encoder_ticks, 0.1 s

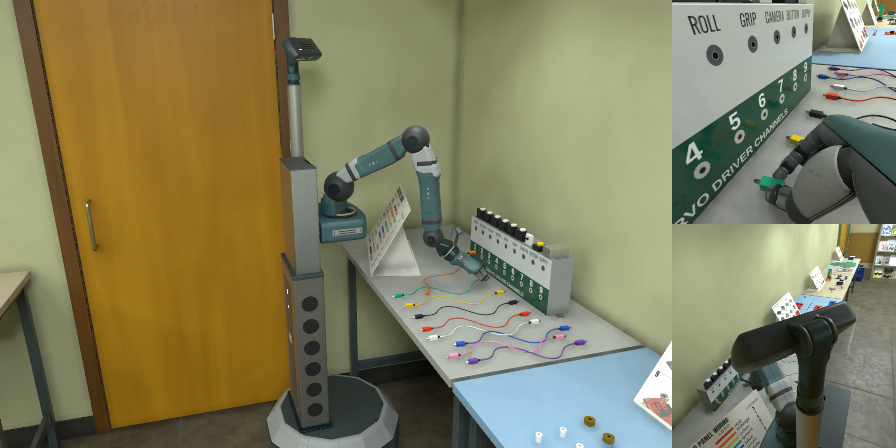R joints 36 51 123 -45 61, 516 -286 30, 66 17 -73, 16 -98 -9, 0, tips 15 37 122, 17 57 123, 7 44 64. Torso joints 716. Base. Camera -444 -1901 812, 24 93 -30, 97 -26 -3
2458,2632,3452,1534,2745,0,15,37,122,17,57,123,7,44,64,716,0,0,2048

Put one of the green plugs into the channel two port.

2442,2556,3464,1686,2790,0,20,68,106,22,27,107,7,45,62,716,0,0,2048
